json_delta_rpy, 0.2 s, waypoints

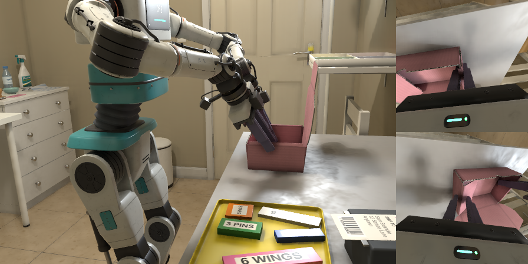R 480 -113 80, 45 37 -81, 3 90 43, 26. L 486 111 28, 44 -1 -90, 3 100 0, 9. Base. Camera 508 -1043 361, -23 94 -26, 97 23 -4

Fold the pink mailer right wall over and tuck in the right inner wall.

{"right": {"position": {"x": -0.3, "y": 3.5, "z": -6.1}, "rotation": {"roll": -7.2, "pitch": 0.3, "yaw": 0.0}}, "left": {"position": {"x": 0.1, "y": -1.0, "z": 0.3}, "rotation": {"roll": -0.1, "pitch": 0.0, "yaw": -0.1}, "grip": 0.06}, "base": {"forward": 0.0, "left": 0.1, "turn_left": 0.0}}
